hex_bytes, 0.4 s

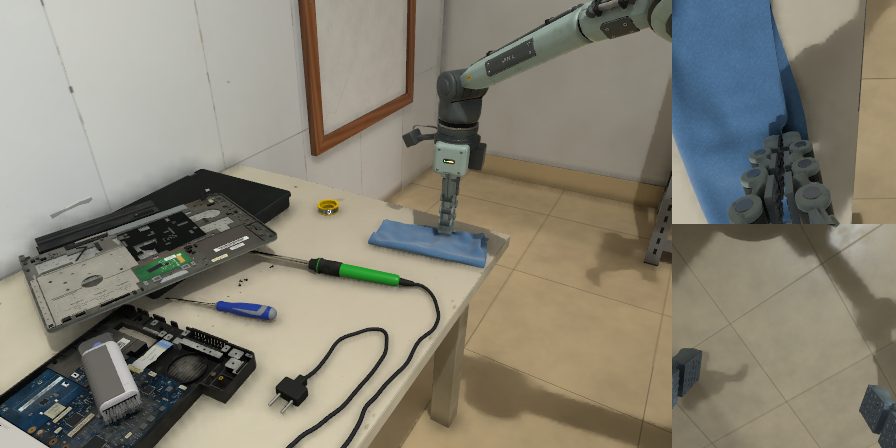R 687 277 830, 0 100 0, -99 0 -17, 116. L 173 440 736, -3 100 1, 41 0 91, 1. Camera 465, -3 50 86, 100 5 0

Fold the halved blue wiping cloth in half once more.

8008008008008008000008067FE809800800800E67
